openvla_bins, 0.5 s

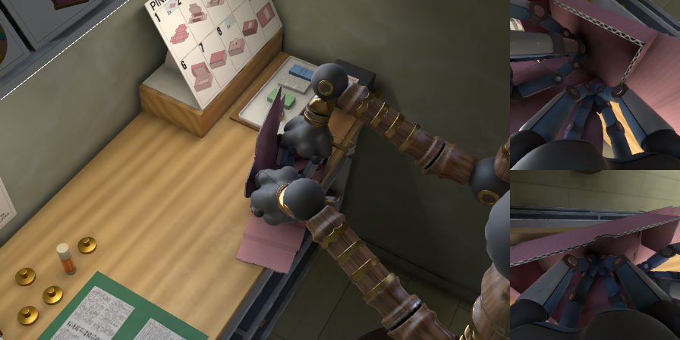R 93 26 1497, -26 78 57, -91 1 -42, 2, tips 0 -7 178, 7 2 177, 3 14 182, -7 5 180. L 26 56 1429, -24 0 97, 60 79 15, 0, tips 0 9 179, 9 0 180, 0 -9 180, -9 0 180. Base. Camera 1983, 4 -64 -77

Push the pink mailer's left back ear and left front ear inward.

128 128 128 128 128 128 0 128 128 128 128 128 128 128 128 128 128 128 128 138 146 90 131 133 128 0 128 128 128 128 128 128 128 128 128 128 128 128 128 128 128
